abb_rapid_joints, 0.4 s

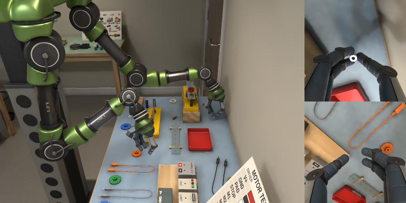R joints -24 -15 134 -36 -97 -128, 373 -163 116, 0 -1 -100, -77 64 -1, 24, tips 0 -21 146, 12 20 146, -12 20 146. L joints 2 29 67 22 -62 145, 705 209 47, 0 0 -100, 88 -47 0, 1, tips 0 10 145, 12 -10 146, -12 -7 146. Torso joints 596. Base. Camera 499 -1005 851, -9 85 -51, 100 7 -5
T_ROB_R: MoveAbsJ [-23.9,-14.8,133.9,-36.0,-97.0,-127.9], vmax, fine, tool0;
T_ROB_R: g_MoveTo 23.9;
T_ROB_R: Set_thumb [0.0,-20.9,145.6];
T_ROB_R: Set_index [11.5,20.3,146.4];
T_ROB_R: Set_middle [-11.5,19.9,146.3];
T_ROB_L: MoveAbsJ [2.2,29.3,67.3,21.7,-62.3,145.2], vmax, fine, tool0;
T_ROB_L: g_MoveTo 1.0;
T_ROB_L: Set_thumb [0.0,9.7,145.5];
T_ROB_L: Set_index [11.5,-9.8,146.4];
T_ROB_L: Set_middle [-11.5,-7.0,146.1];
Set_torso [596.4];
Set_base [0.0,0.0,0.0];

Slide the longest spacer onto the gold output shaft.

T_ROB_R: g_MoveTo 24.0;
T_ROB_R: Set_thumb [0.0,-20.8,145.5];
T_ROB_R: Set_index [11.5,20.8,146.4];
T_ROB_R: Set_middle [-11.5,20.4,146.4];
T_ROB_L: MoveAbsJ [-2.4,28.2,79.7,18.4,-71.9,152.3], vmax, fine, tool0;
T_ROB_L: g_MoveTo 0.0;
T_ROB_L: Set_thumb [0.0,6.6,144.4];
T_ROB_L: Set_index [11.5,-5.2,144.3];
T_ROB_L: Set_middle [-11.5,-5.6,145.6];
